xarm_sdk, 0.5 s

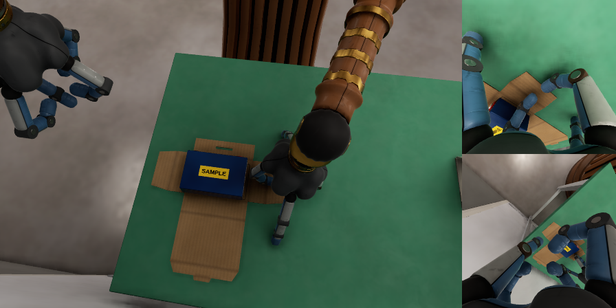R 594 -329 264, 0 0 -100, 0 100 0, 15, tips 0 0 179, 34 0 132, 0 34 132, -34 0 132. L 614 77 4, 0 -11 -99, -1 99 -11, 19, tips 0 19 161, 133 0 167, 0 -19 160, -132 -1 168. Base. Camera 832 14 708, -37 -9 -93, -15 99 -3
right.set_servo_cartesian([593.6, -329.1, 264.2, 179.9, -0.1, 180.0])
right.set_gripper_position(64)
right.move_thumb(0.0, -0.1, 179.0)
right.move_index(34.1, 0.1, 132.1)
right.move_middle(0.1, 34.3, 132.4)
right.move_ring(-34.2, 0.0, 132.1)
left.set_servo_cartesian([614.4, 77.2, 3.8, -173.7, 0.2, -179.5])
left.set_gripper_position(81)
left.move_thumb(0.0, 19.3, 160.8)
left.move_index(133.2, -0.3, 167.3)
left.move_middle(0.0, -19.0, 160.4)
left.move_ring(-132.0, -0.5, 168.2)
base.move(0.0, 0.0, 0.0)

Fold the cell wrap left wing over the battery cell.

right.set_servo_cartesian([593.8, -329.1, 264.2, 179.9, -0.1, 180.0])
right.set_gripper_position(66)
right.move_thumb(0.0, -0.7, 178.3)
right.move_index(33.9, 0.1, 132.2)
right.move_middle(0.2, 34.4, 132.3)
right.move_ring(-33.9, 0.0, 132.2)
left.set_servo_cartesian([613.8, 76.7, 2.3, -172.2, 0.1, -179.5])
left.set_gripper_position(106)
left.move_thumb(0.0, 22.0, 162.9)
left.move_index(147.3, -0.2, 156.7)
left.move_middle(0.0, -22.1, 162.5)
left.move_ring(-146.1, 0.4, 157.1)
base.move(0.0, -0.1, 0.0)
